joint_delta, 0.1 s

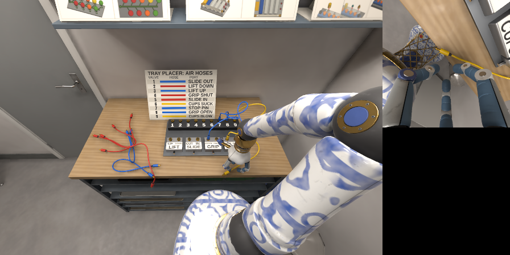R joints 63 17 59 141 -26 36 83, 329 -43 87, -5 -1 -100, 40 -92 -1, 30, tips 0 -23 147, 20 12 147, -20 12 146. Torso joints 594. Base. Head 0 50. Camera 17 151 734, 64 0 -77, 0 -100 0

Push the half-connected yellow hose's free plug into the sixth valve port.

R569510513556469437407501t500501500i500500500m500500500 B500500500
